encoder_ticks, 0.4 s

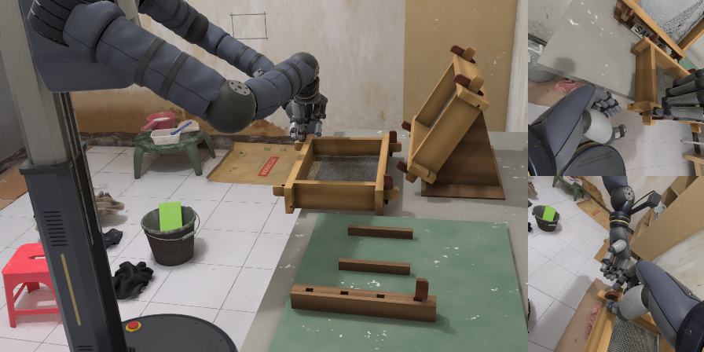R joints 56 11 -78 83 69 -53 -15, 473 122 892, -5 4 -100, 18 98 3, 11, tips 15 28 124, 15 66 125, 7 43 70, -10 41 61, -21 40 55. L joints 27 57 -60 86 -57 34 -161, 469 197 844, -24 -90 -37, -86 3 50, 24, tips 15 -27 124, 21 -67 125, 4 -66 125, -13 -67 122, -28 -69 109. Torso joints 773. Camera 472 -1287 1413, -7 91 -41, 100 4 -8
2687,2178,1163,2989,2831,1445,1879,11,15,28,124,15,66,125,7,43,70,-10,41,61,-21,40,55,2360,2693,1367,3024,1395,2436,215,24,15,-27,124,21,-67,125,4,-66,125,-13,-67,122,-28,-69,109,773

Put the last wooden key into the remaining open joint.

2690,2178,1165,2992,2831,1442,1882,12,16,28,124,15,66,126,6,44,74,-10,41,65,-22,40,58,2358,2694,1367,3025,1394,2434,215,24,15,-27,124,21,-67,125,4,-66,125,-13,-67,122,-28,-69,109,773
